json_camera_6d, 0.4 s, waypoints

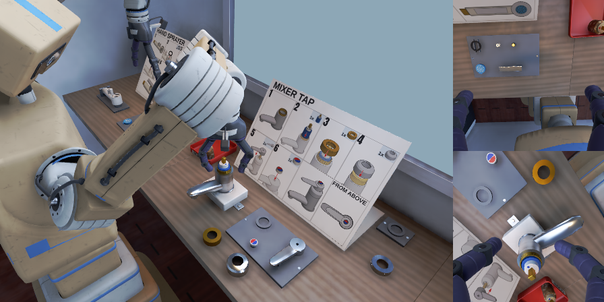R -3 40 784, -1 79 62, -100 -4 4, 61, tips 0 -39 146, 0 39 147. L -249 -252 982, -1 79 61, 64 48 -61, 126, tips 0 75 146, 0 -74 147. Base. Camera 677, 0 -79 -62
{"right": {"position": [-0.003, 0.040, 0.784], "rotation": [-0.054, 0.618, -0.784, -0.999, -0.038, 0.039], "gripper": 0.061, "thumb": [0.000, -0.039, 0.146], "index": [0.000, 0.039, 0.147]}, "left": {"position": [-0.249, -0.252, 0.982], "rotation": [0.772, -0.387, 0.504, 0.636, 0.478, -0.607], "gripper": 0.126, "thumb": [0.000, 0.075, 0.146], "index": [0.000, -0.074, 0.147]}, "base": [0.000, 0.000, 0.000]}

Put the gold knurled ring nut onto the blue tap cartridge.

{"right": {"position": [-0.004, 0.068, 0.760], "rotation": [0.308, 0.585, -0.750, -0.951, 0.188, -0.244], "gripper": 0.062, "thumb": [0.000, -0.039, 0.146], "index": [0.000, 0.039, 0.147]}, "left": {"position": [-0.249, -0.252, 0.981], "rotation": [0.772, -0.388, 0.504, 0.636, 0.477, -0.607], "gripper": 0.126, "thumb": [0.000, 0.075, 0.146], "index": [0.000, -0.074, 0.147]}, "base": [0.000, 0.000, 0.000]}
